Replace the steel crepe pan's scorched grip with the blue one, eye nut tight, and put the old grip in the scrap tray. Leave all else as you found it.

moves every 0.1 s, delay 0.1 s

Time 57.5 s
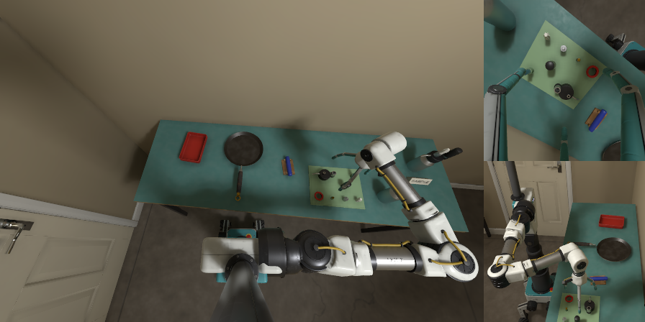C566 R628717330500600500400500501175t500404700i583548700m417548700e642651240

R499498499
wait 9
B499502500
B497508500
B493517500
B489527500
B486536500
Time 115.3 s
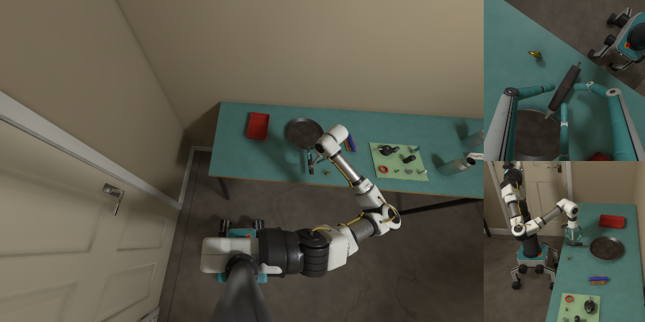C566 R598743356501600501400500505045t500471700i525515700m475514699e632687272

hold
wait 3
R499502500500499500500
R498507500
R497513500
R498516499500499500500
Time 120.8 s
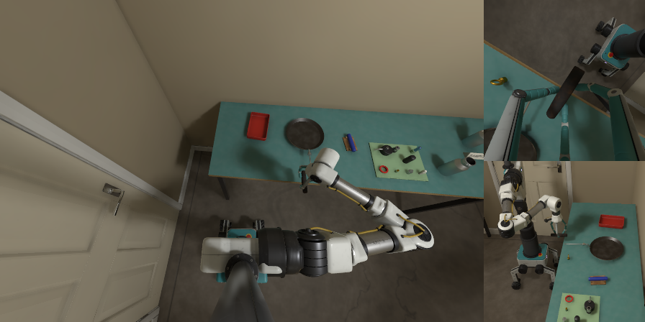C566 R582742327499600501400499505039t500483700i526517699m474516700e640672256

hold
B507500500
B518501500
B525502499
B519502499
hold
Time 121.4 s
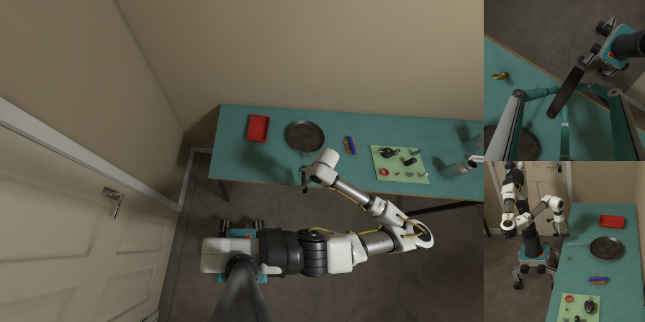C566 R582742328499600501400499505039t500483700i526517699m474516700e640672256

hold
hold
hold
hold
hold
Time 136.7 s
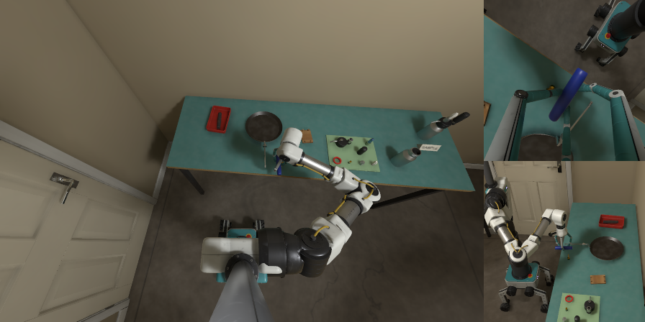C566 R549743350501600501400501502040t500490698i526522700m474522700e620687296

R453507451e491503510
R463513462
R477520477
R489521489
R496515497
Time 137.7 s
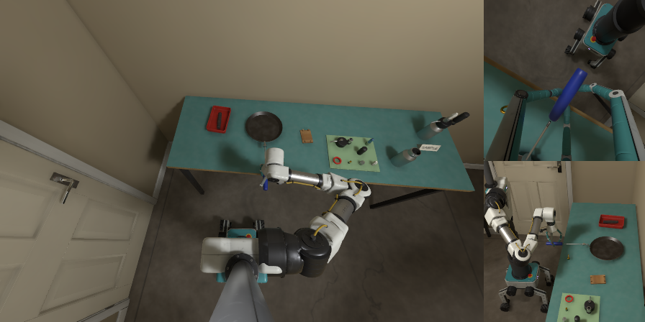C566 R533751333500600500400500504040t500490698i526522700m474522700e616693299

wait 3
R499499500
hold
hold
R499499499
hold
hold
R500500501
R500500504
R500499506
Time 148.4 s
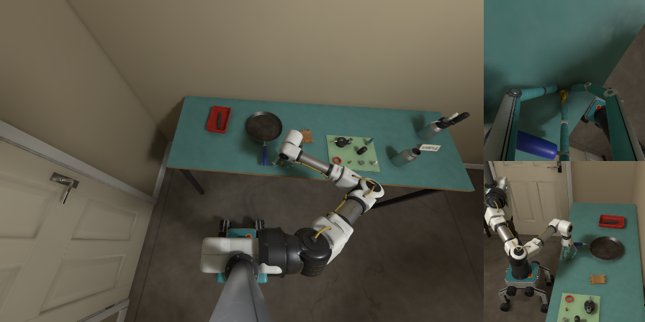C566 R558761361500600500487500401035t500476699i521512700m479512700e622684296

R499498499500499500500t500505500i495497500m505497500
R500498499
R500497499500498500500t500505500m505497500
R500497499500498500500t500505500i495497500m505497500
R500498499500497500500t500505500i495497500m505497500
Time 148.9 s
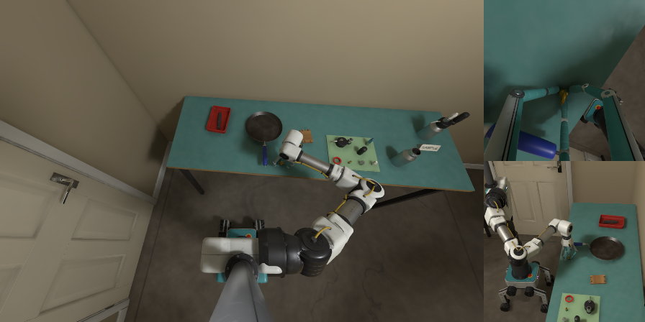C566 R558760361500600500488500401024t500481699i516509700m484509700e622683296

R499498499500496500500t500505500i495497500m505497500
R499497499500494500500t500505500i495497500m505497500
R499494499500493500500t500501500i499500500m501500500
R501486498500491500500t500506497i492495496m508495496
R502475497501490501500t500512495i484491492m516490492
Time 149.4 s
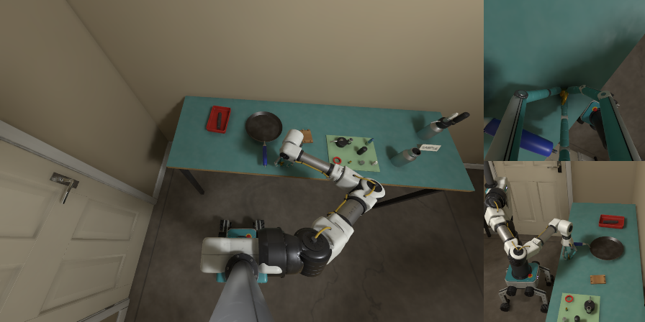C566 R558760361500600500495500400015t500486700i512507700m488507701e622683296

R503461493507484506500t500517494i478488490m522487490
R503454488513478512500i480489491
R501460482523473518500t500514495i480493493m522486490
R498471478532470521500i480496493m521484490
R495484477540470518500i479500493m520482489
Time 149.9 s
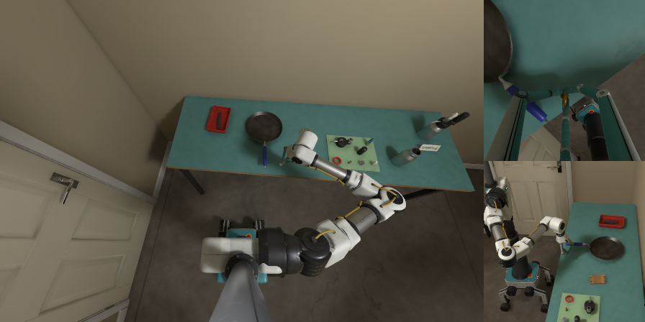C566 R559745359488599512520514403010t500490698i510500698m489510700e632675284

R492490478544472513500i479501494m519480490
R489494481538479506500
R488497484530486502500t500511496i480501493m521480489
R489500488523491499500m524483488
R491502490521493498500i484496494m528488488
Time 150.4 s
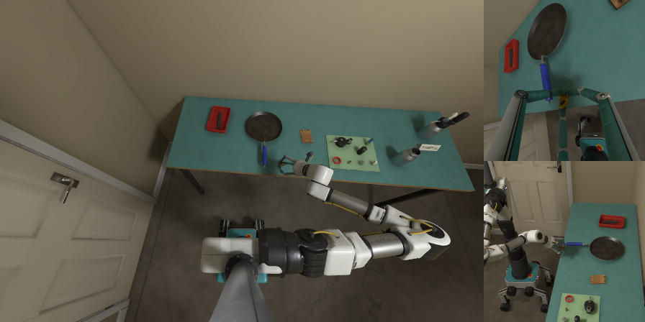C566 R553739354461575554545567440011t500491697i505506698m482504701e642661253

R492501490520494498500t500509497i487493495m531492488
R492502490520494496500i489491495m532494488
R490504490520496494500
R489505491521497493500t499508498i485492494
R489504492522498493500t499508497i482495493m528487487
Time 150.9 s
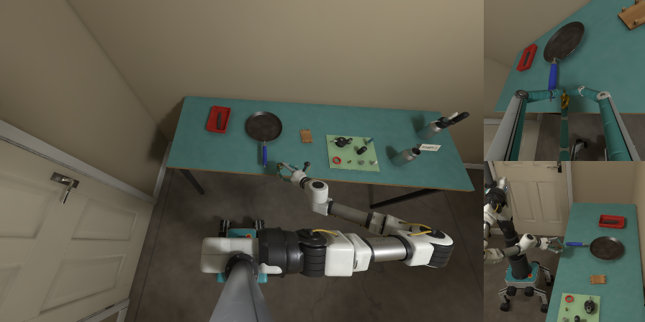C566 R551740351461559571553577465010t500492697i508505698m486509701e642660248

R489503492523498492500t499508498i480497493m525484488
R483506490528502487500
R478510488535507480500t499508497i480499493m524483488e484567524
R471513487539514473500e468599531
R467516488537519469500
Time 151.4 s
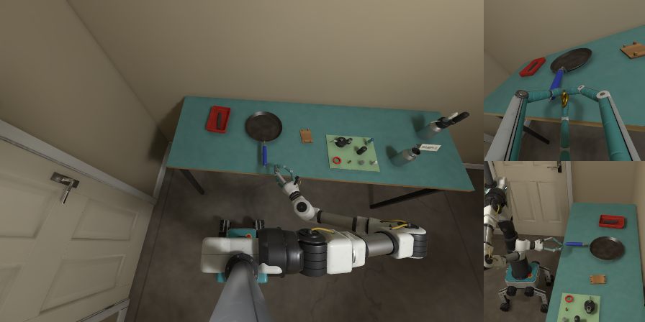C566 R546742349473532591568573495010t500491698i508504699m487509700e640674253

R464519490530520466500
R463521494522518464500t499508498i481499494m526485488
R467519498513512467500
R473516500506507473500
R483511501502503482500t499508497m527486487
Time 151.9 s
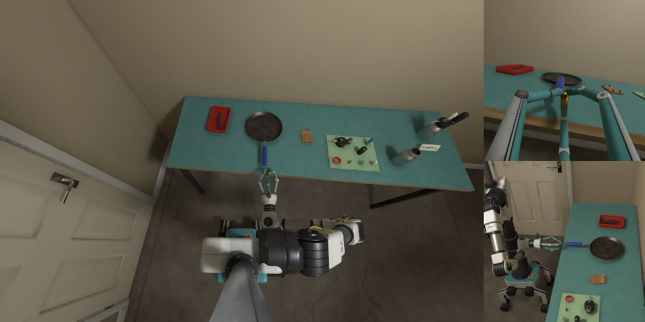C566 R534749347503501600594533497011t500490698i508506699m486507700e616717264

Rt499508497
hold
Rt499507497m528487487
Rt499507497
Rt499507497
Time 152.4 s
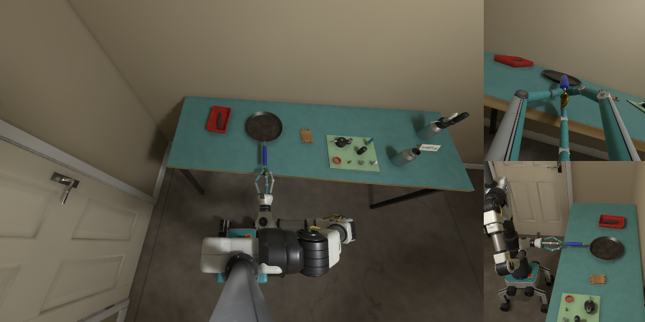C566 R531751347505500600597522496011t500491698i508506699m486508700e611723265

Rt499507498
hold
hold
hold
hold
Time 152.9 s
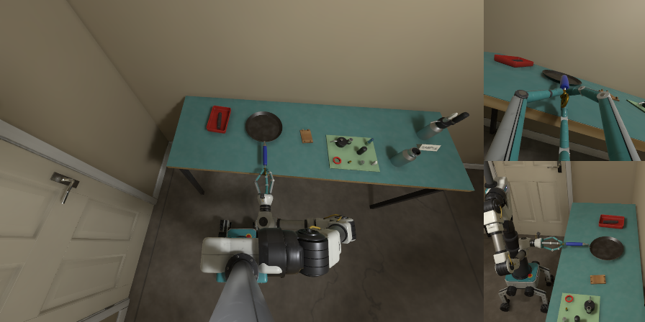C566 R531751348504500600597522496011t500490698i508506699m486508700e611722265

hold
hold
hold
hold
Rt499507498i481498493m529487487
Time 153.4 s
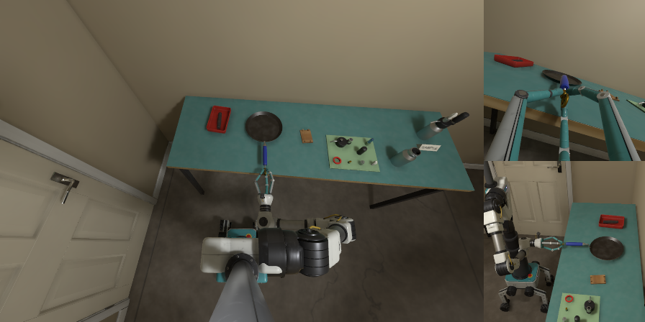C566 R531751348504500600597522496011t500490698i508506699m486508700e611722265

hold
hold
hold
hold
hold
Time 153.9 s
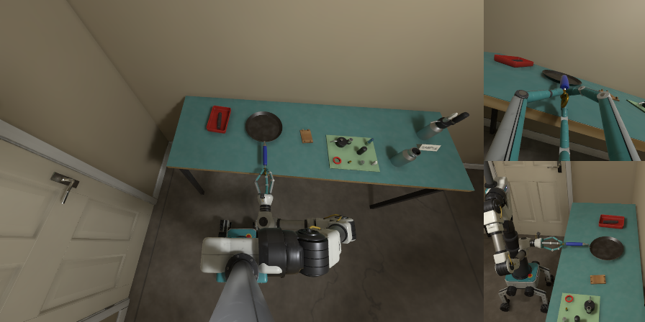C566 R531751348504500600597522496011t500490698i508506699m486508700e611722265

hold
R498497499500500495500
R497496500499500491500
R497496501499500486500
R498498503499500483500
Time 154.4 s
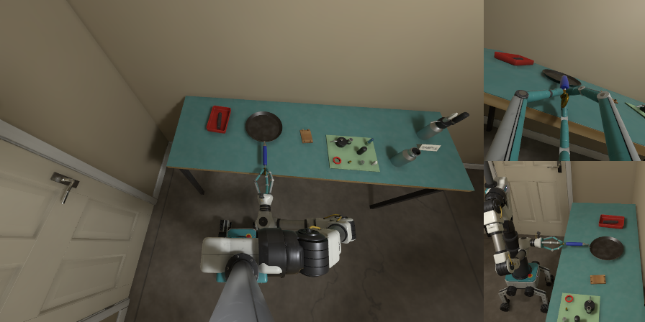C566 R531750348504500600599516496011t500490698i508506699m486508700e611722265

R499499504500500481500e502496507
R500499505499500481500
R499499505499500483500
R499499504499500486500
R499499503500500491500
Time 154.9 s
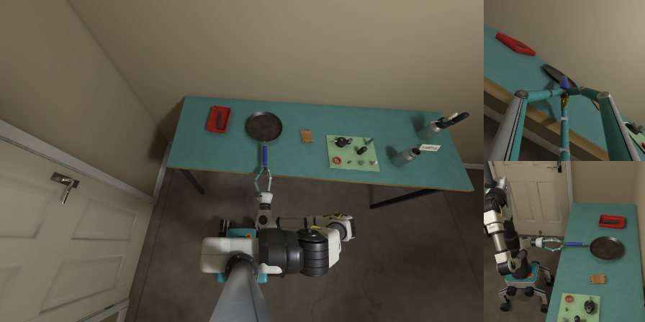C566 R531750349505500600600492495011t500490698i508506699m486508700e611722267

R499499501500500495500
hold
hold
hold
hold
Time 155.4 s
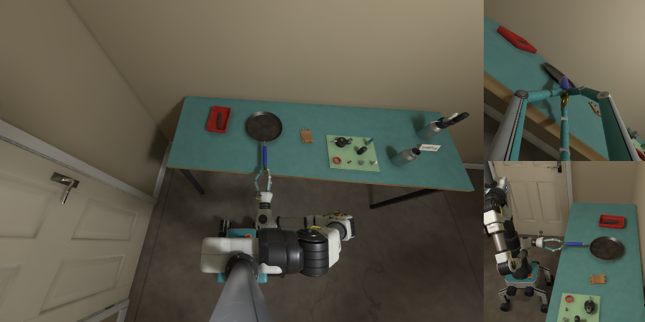C566 R531750350505500600598483495011t500490698i508506699m486508700e611722268

hold
R499499500500500502500
R499499502500500504500
R499498503501500508500
R499498503501500512500
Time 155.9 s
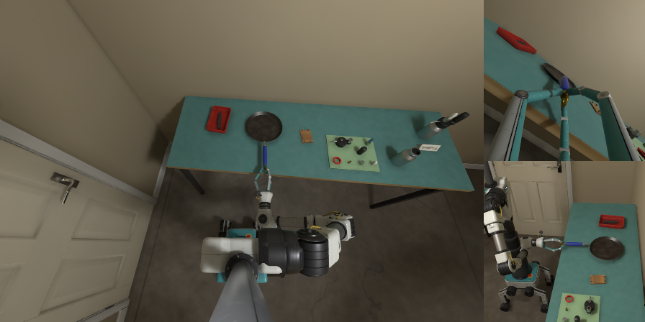C566 R531750351505500600599486495011t500490698i508506699m486508700e611722268

R499498502501500520500
R499498500501500530500
R500499500502500545500e503499495
R501499500503500558500
R501499500504500566500t499507497i480500493m525483487
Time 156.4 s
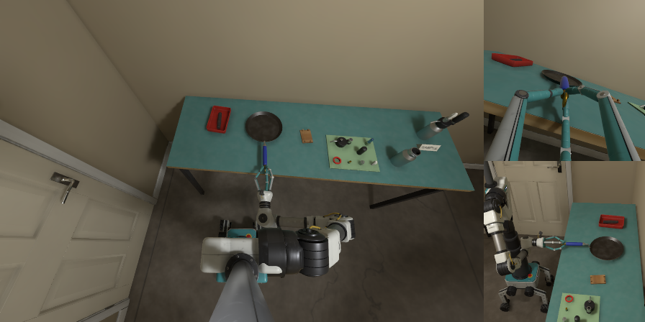C566 R531750352505501600598520495011t500490698i509504699m489510699e611722267

R501500500504500570500t499508498m524482488e503501490
R501500500504500571500t499508497i479502493
R501501500503500571500t499508497m524482488
R500501500503500571500t499508497m524482488e502501491
R500501499503500571500
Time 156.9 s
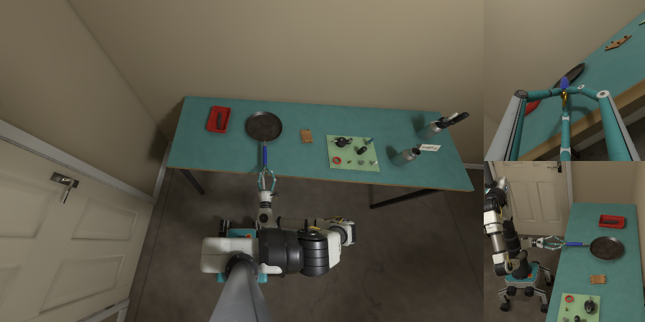C566 R532750352505500600524597499011t500490698i509504699m489509699e611723263

R499501499504500571500
R499501499503500571500e500501491
R498501498503500571500t499509497i480502493m524482488
R498500498503500571500
R498500498503500571500e500502492
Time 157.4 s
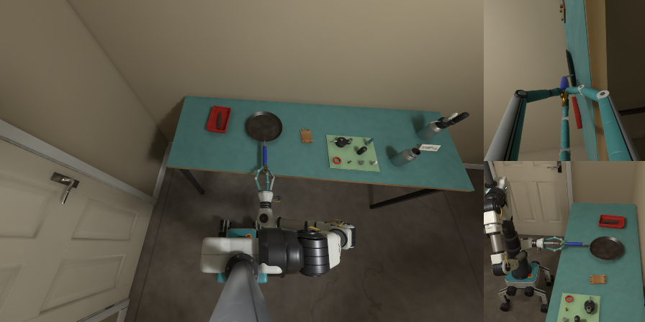C566 R532751352505500600435576503011t500489698i509504699m489509699e611724259

R499500498504500571500t499509497i480502494m524481488
R498500498504500571500
R498499498503500571500e500501493
R498498498503500571500
R498498499503500572500
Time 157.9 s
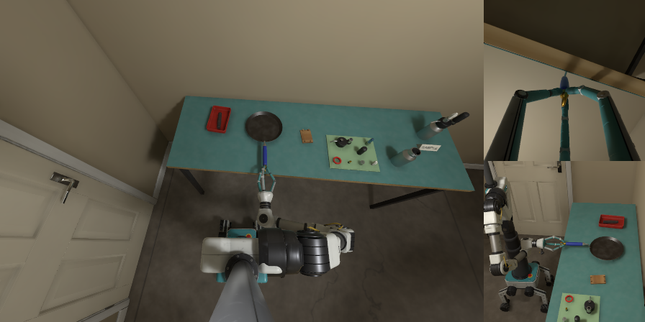C566 R532751351505500600404471505011t500489698i509504699m488508699e610726255

R498498499504500572500e500501493
R498498498504500571500
R499497499504500571500
R499497499503500571500e501500493
R499497499503500571500t499510497m523481488
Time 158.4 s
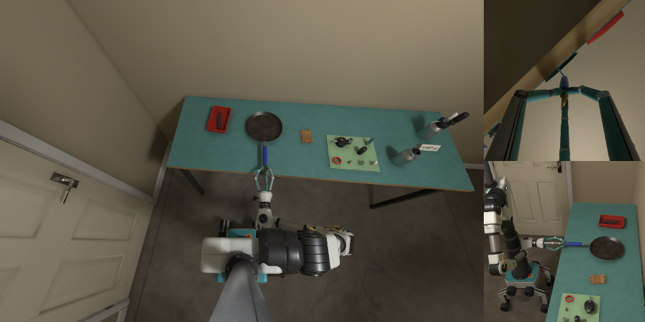C566 R531751351505500600479402501011t500489698i509504699m488508699e609727252

R499498499503500571500
R499498499504500571500e501499494
R500498499504500567500
R500499499503500548500
Rt499510497i482500494m525484488
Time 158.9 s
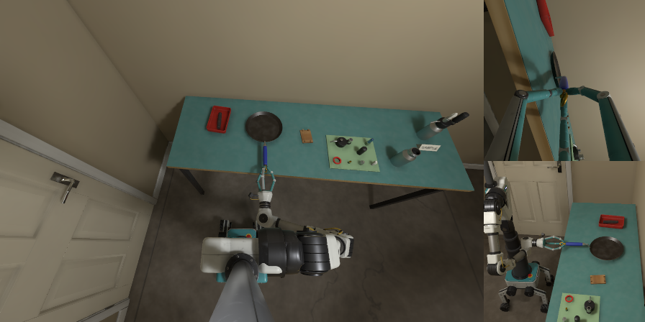C566 R532751352505500600573432496011t500489698i508505699m487506699e608728250

R499500499500500508500
hold
hold
hold
hold
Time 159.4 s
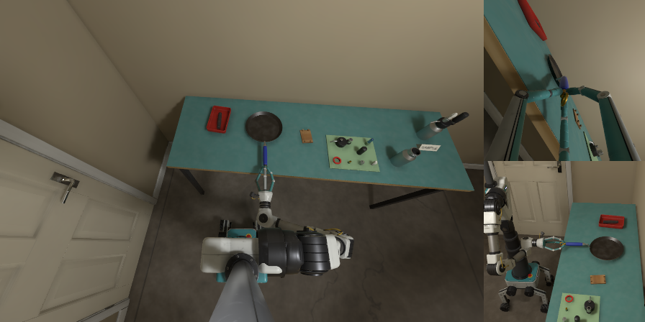C566 R532751352505500600582442496011t500490698i509505699m487507699e608728249

hold
hold
hold
hold
hold
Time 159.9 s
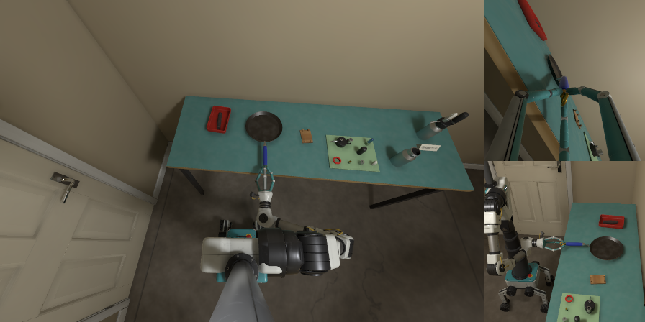C566 R532751352505500600582442496011t500490698i509505699m487507699e608728249

hold
hold
hold
Rt499509497i481499493m525484488
hold
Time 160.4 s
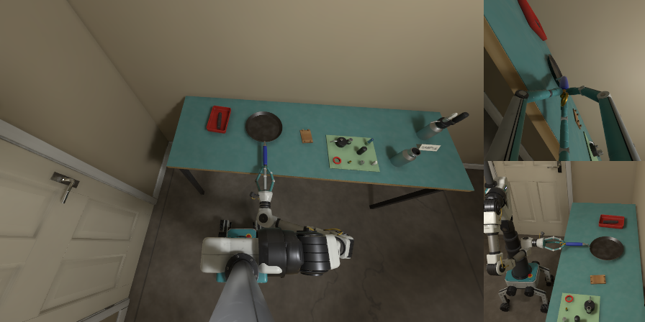C566 R532751352505500600582442496011t500490698i509505699m487507699e608728249

hold
hold
hold
hold
hold
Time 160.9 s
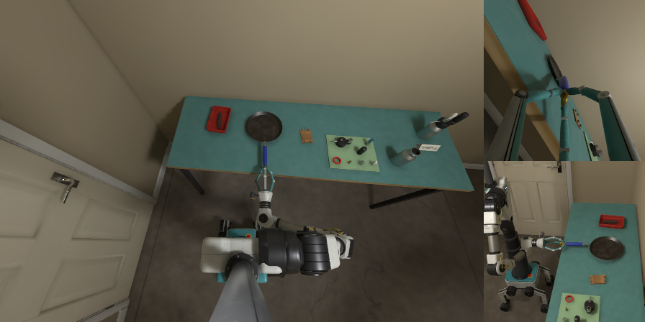C566 R532751352505500600582442496011t500490698i509506699m487507699e608728249

hold
hold
hold
Rt499509497m526485488
hold
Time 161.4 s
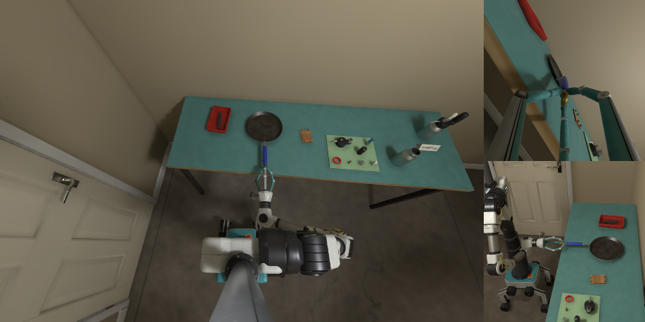C566 R532751352505500600582442496011t500490698i509506699m487507699e608728249

hold
hold
hold
hold
hold
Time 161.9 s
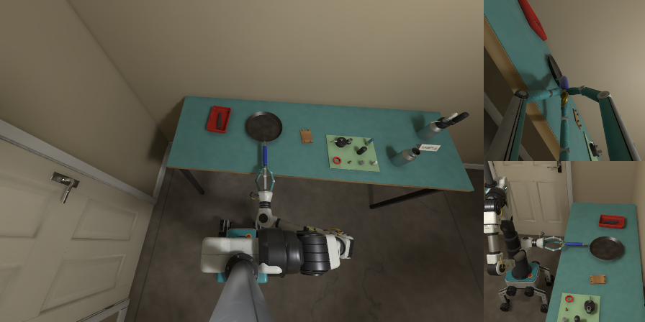C566 R532751352505500600581442496011t500490698i509506699m487508699e608728249

hold
R499499499500500499500t499507498i485497495m521488491
R499499499500500498500t500503499i494499498m508495497
R499499499500500494500t500499500i500501500m499500500
R499499499500500488500t500499500i501501500m499501500
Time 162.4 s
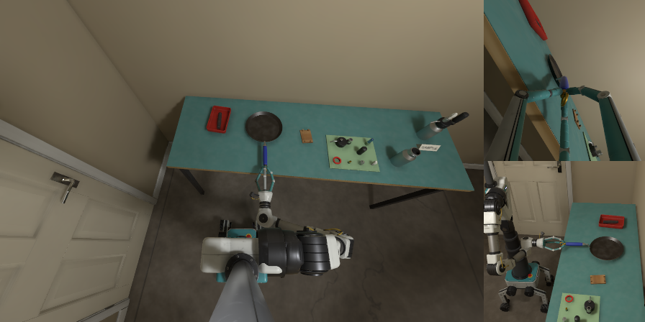C566 R531751352505500600581441496011t500489698i509505699m487508699e608728249

R499499499499500470500t500498500i501501500m499501500
R500499499498500452500t500498500i502501500m499501500e505496506
R500499499497500438500t500496500i503502500m498502500
R501499500497500433500m498501500
R501499499497500431500t500497500i503502500m499500500e506495507
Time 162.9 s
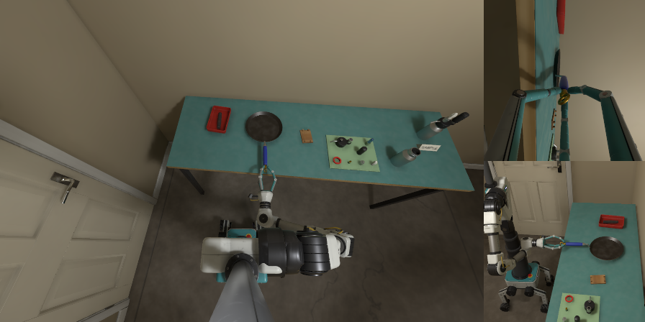C566 R532751352505500600544410498019t500486699i512507699m484510700e609728250

R501499499497500431500m501499500
R500499499497500431500t500498501i502501500m501499500
R499499499497500431500e504495507
R499499499497500431500i501500500
R499499499497500431500
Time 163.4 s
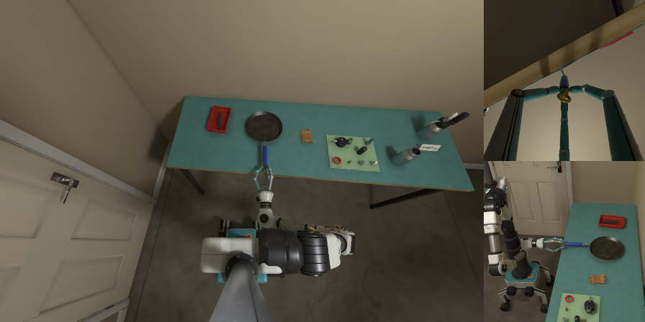C566 R532751351504500600438422502024t500482700i516510699m484509700e610726253

R499499499497500431500e503496508
R499499499497500431500
R499499499497500431500
R499499499497501431500e502497508
R499499499498500431500
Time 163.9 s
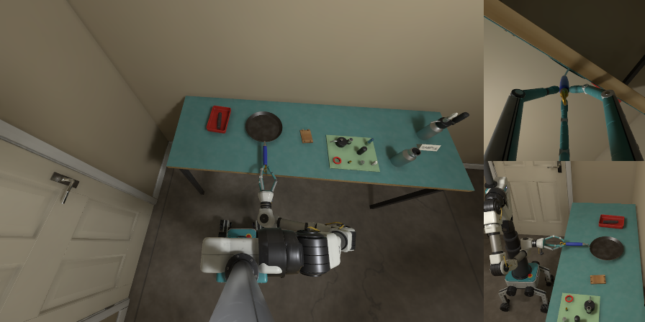C566 R532751351504500600401512504024t500481700i516509699m484509700e611725256

R499498500498500431500
R499500500497500431500e503496508
R499499499497500431500
R499499499497500431500
R499499499497500431500e502496509
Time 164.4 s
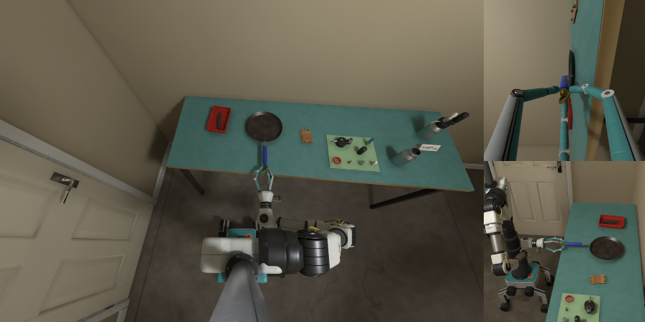C566 R532751351504500600459591502024t500481700i516509699m484509700e611724260

R499499499498500431500
R499499500498500431500
R499499499497500431500e502495509
R498499499497500431500
R498499499497500431500
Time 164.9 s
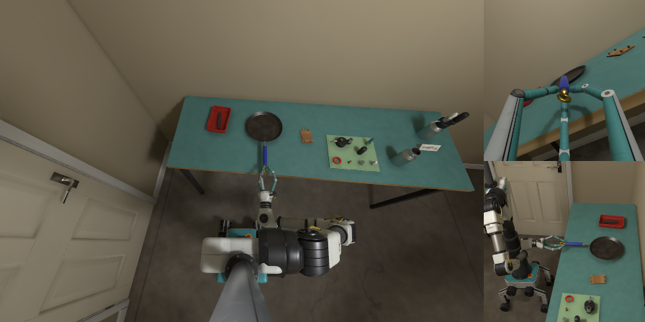C566 R532751352504500600548588498024t500481700i516509699m484509700e611723263

R499499500498500431500
R499499499497500431500e502495510
R499498499497500435500
R499498499498500454500
R499499499499500475500
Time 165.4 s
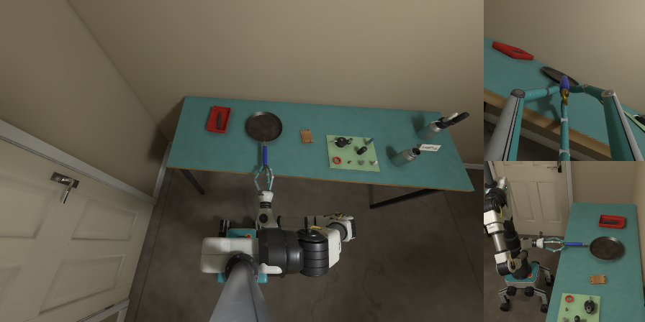C566 R532751351504500600600497496024t500481700i516509699m484509700e611721267

hold
hold
hold
R499499499500500501500t500502500i499499500m502499500
Rt500506500i496498500m504497500
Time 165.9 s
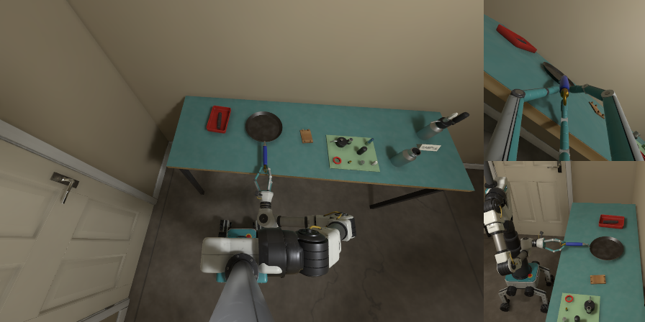C566 R532751351504500600599483496024t500482700i516509699m484509700e611721268

R499499499500500503500m504497500
R499498499501500504500t500506500i496498500m504497500
R499498499501500510500t500506500i496498500m505498500
R499498499501500517500t500501500i496497500m501500500
R499498500502500536500t500507497i493496497m508496496
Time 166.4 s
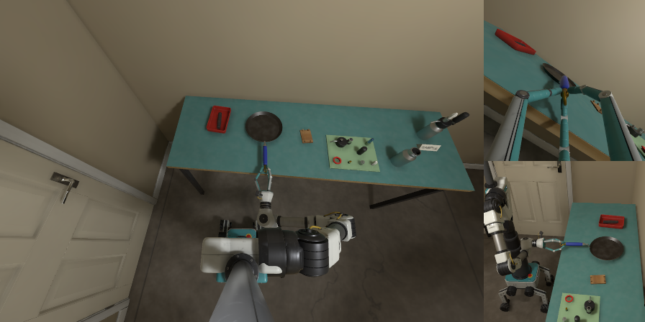C566 R532751351504500600599489496015t500487700i512507700m488507700e611721268

R499498500503500554500t500512495i486492494m516490493e502500494
R499499500503500567500t500513495i486493494m516489493
R499499499503500572500i486495495m514488494
R499499499503500573500i485497495m513486494e501502490
R499499499503500573500i484498495m512486494
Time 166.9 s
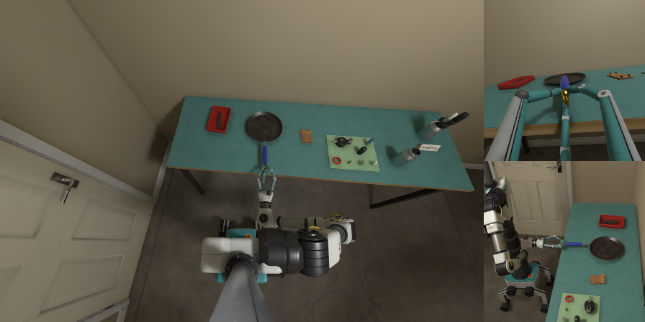C566 R532751352504500600573569497012t500489699i512504699m490509699e611722265

R498500499503500573500t500512496i483498494m513485493
R498500499503500573500t500511496i484498494m512485494e501502492
R498500499504500573500t500512496i483498494m513485493
R499500499504500573500t500514495i481497493m515484492
R499499499503500573500t500512496i484499495m514486493e501501491
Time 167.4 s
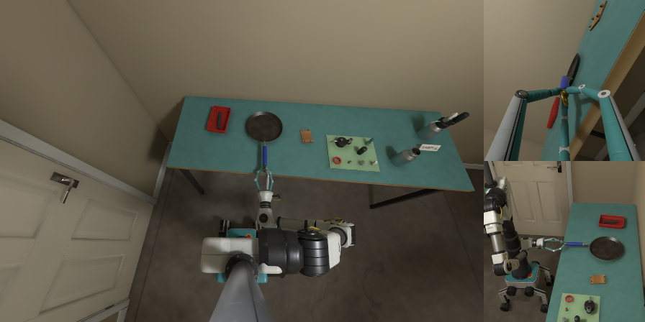C566 R532751352504500600484599501011t500489699i511505699m489507699e611724261

R499499499503500573500i485499495m513486493
R499498499503500573500t500511496
R499498499503500573500m514486493e501500492
R499498500504500573500
R499498500504500574500
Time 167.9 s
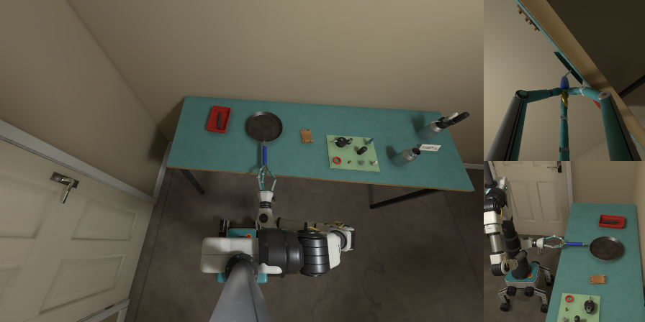C566 R532751352505500600405532504012t500489699i510507699m487506699e610725257

R499498499504500574500e501500492
R499498499503500573500
R499498499503500573500
R499498499503500573500e501500493
R499498499504500573500
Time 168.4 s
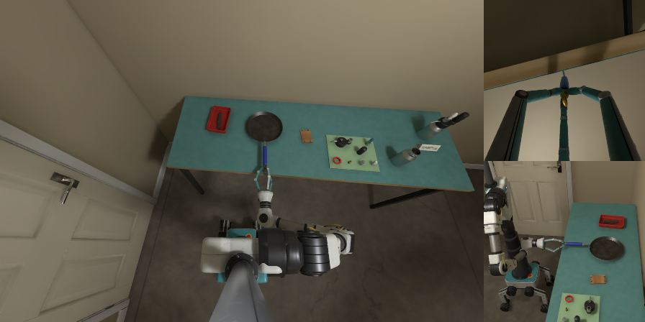C566 R532751352505500600428430504012t500489699i510507699m487506699e609726253

R499498499504500573500i487497495m516488493
R499499499504500573500t500513495i486496495m518488492e501500493
R500499499503500573500t500515495i484495494m521487491
R500499500504500573500t500517494i482494493m523486490
R500499499503500570500e502499494
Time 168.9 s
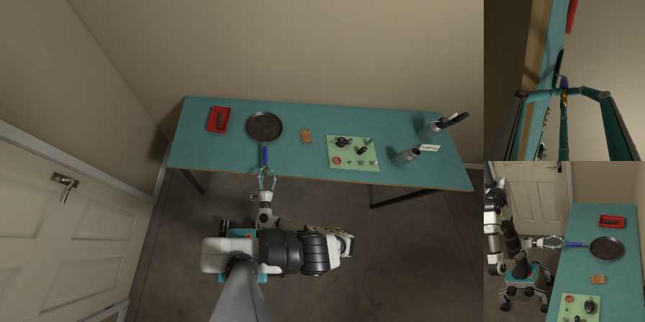C566 R532751352505500600538408498011t500489699i509506698m487506699e609727250

R499499499503499549500t500514495i484495494m519486491
R499499499501499526500t500510497i488497496m515488494
hold
Rm516488493
Rm517487492
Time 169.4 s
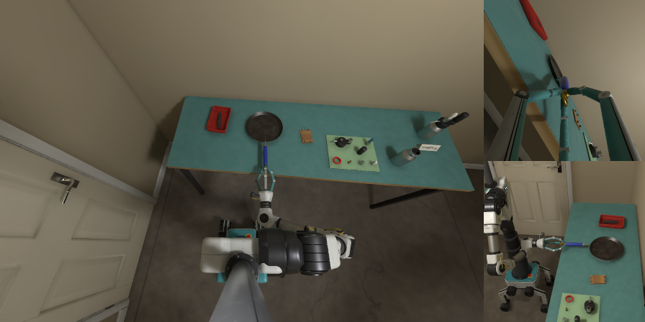C566 R532751352504500600581441497012t500490699i509507699m487507700e609727249

Rt500508498i490497497m514489494
R499499499500500499500t500503499i496499499m505496498
R499499499500500498500t500499500i501500500m499500500
R499499500500500495500i501501500m499501500
R499499500500500489500t500498500i501501500m498501500
